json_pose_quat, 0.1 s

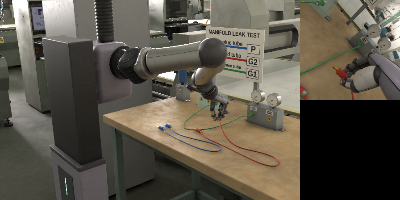R 423 -213 71, -1 2 -100, 98 -18 -2, 8, tips 12 28 104, 20 49 105, 6 48 105, -8 36 47. Base. Camera -619 -1169 569, 57 77 -29, 80 -60 -4
{"arm": {"position": [0.423, -0.213, 0.071], "rotation": [0.014, -0.769, -0.639, -0.002], "gripper": 0.008, "thumb": [0.012, 0.028, 0.104], "index": [0.020, 0.049, 0.105], "middle": [0.006, 0.048, 0.105], "ring": [-0.008, 0.036, 0.047]}, "base": [0.000, 0.000, 0.000]}

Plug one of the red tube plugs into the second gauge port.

{"arm": {"position": [0.452, -0.238, 0.105], "rotation": [0.040, -0.859, -0.511, 0.010], "gripper": 0.000, "thumb": [0.013, 0.040, 0.101], "index": [0.019, 0.043, 0.103], "middle": [0.005, 0.041, 0.102]}}
